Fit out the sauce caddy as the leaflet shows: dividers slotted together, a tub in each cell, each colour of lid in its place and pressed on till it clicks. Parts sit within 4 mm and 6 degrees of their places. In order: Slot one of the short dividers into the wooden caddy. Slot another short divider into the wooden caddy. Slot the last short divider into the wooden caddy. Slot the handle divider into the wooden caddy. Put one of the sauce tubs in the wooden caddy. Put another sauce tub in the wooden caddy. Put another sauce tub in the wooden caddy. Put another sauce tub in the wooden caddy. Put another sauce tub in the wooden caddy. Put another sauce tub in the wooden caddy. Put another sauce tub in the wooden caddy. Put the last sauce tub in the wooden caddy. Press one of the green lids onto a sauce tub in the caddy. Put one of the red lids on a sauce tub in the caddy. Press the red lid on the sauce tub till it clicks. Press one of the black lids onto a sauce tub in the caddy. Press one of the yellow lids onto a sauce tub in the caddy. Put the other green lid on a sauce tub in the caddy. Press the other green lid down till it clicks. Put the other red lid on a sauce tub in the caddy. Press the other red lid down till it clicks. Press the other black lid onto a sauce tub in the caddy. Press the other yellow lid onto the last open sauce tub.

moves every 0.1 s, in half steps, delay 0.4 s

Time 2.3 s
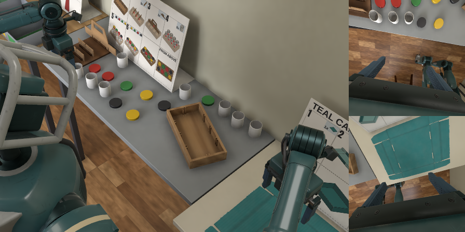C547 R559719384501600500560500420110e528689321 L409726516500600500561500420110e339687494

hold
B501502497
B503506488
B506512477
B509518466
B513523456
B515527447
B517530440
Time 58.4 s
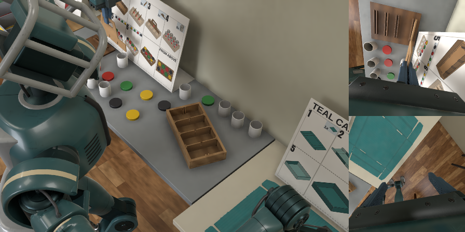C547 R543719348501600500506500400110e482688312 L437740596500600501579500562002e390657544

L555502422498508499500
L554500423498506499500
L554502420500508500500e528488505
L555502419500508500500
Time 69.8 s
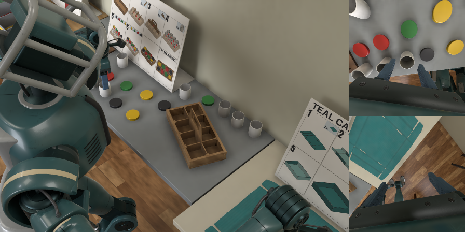C547 R543719348501600500506500400110e482688312 L433768542500600500531500405060e363728521

hold
hold
L500500500501500498478
hold
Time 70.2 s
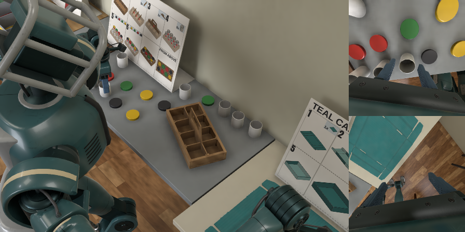C547 R543719348501600500506500400110e482688312 L433772542499600500531500405060e363729520

hold
hold
hold
hold
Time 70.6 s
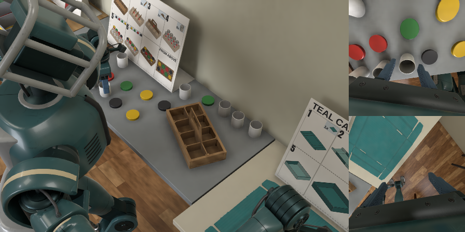C547 R543719348501600500506500400110e482688312 L433772542500600500531500405054e363729519

R500496500 L500496500500500500496
R500484500e500484500 L500484500e502486501
R500466500e500468500 L500466500e502468501
R500454500e502458501 L500454500e501458503
R500450500e502456501 L500450500e502460504
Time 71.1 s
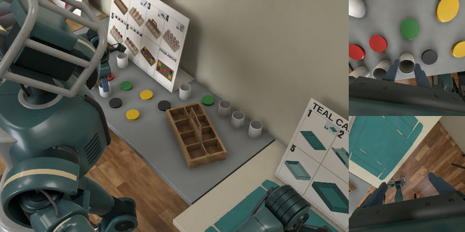C547 R543719348501600500506500400110e482688312 L433772542500600501531500405041e362729519

R500458500e502460501 L500456500e503464502
R500466500e500464500 L500464500e502464501
R500466500e500466500 L500466500e502464501
R500466500e500466500 L500466500e502464501
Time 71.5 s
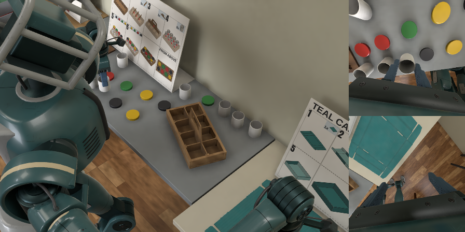C547 R543711347501600500506500400110e482682312 L433764542500600501531501405041e363723519

R500468500e500466500 L500470500e501464498
R500480500e498470496 L500480500e501466496
hold
R500500500
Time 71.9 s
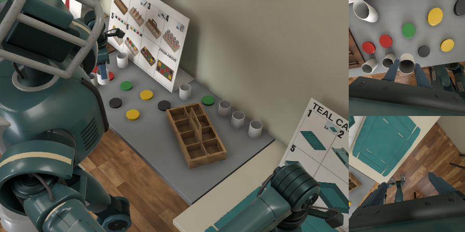C547 R543702347501600500506500400110e482674312 L433756542500600500531500405041e363715520

hold
hold
hold
L509498497
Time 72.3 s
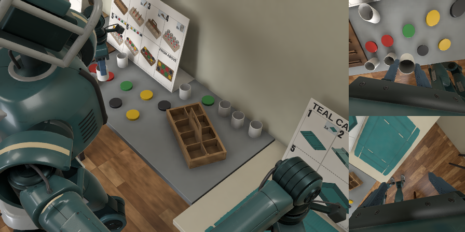C547 R543699347501600500506500400110e482668312 L433752542500600500531500405041e363709519

R500500500 L523500491
L537500489
L548500486
L561500481
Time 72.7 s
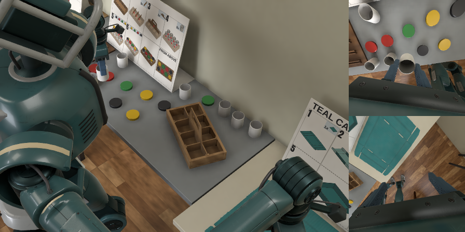C547 R543699348501600500506500400110e482668312 L433752542500600500531500405041e363709519

L570500475
L579500472
L588498470e588500569
L591494472e595470581
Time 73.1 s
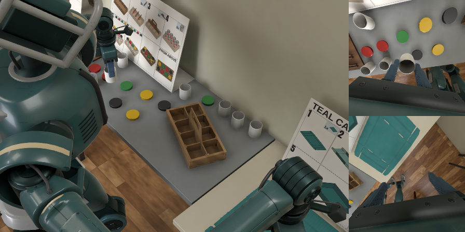C547 R543699348501600500506500400110e482668312 L440752540500600501531501405041e368711525

L591494472498500499500
L593492473
L592490478e605468544
L582490483
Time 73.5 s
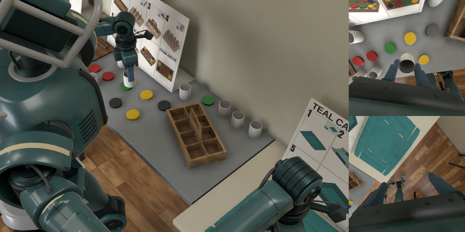C547 R543699348501600500506500400110e482668312 L458752534500600501531501405041e384713539

L572490486
L568490488
L568490488
L571490485498500499500
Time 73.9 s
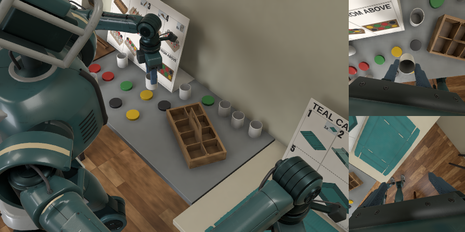C547 R543699348501600500506500400110e482668312 L479750528500600501531501405041e407705553

L574486475e582536475
L578484459e591516477
L573480445e589500478
L564478434498500499500e585492478
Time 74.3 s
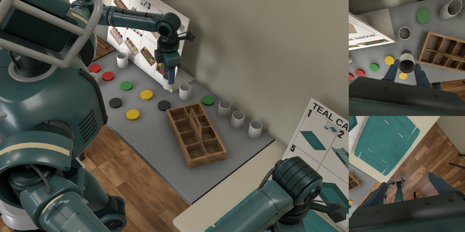C547 R543699348501600500506500400110e482668312 L492749527500600501531501405041e424702556

L553480425e579486476
L545486419e573490470
L537492414e570494465
L532496410e566492463
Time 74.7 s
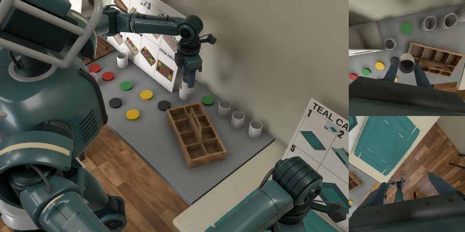C547 R543699348501600500506500400110e482668312 L508745518500600500531501405041e443707550

L530498409e563494456
L527500410e560490454
L524504410e557492452
L523510412
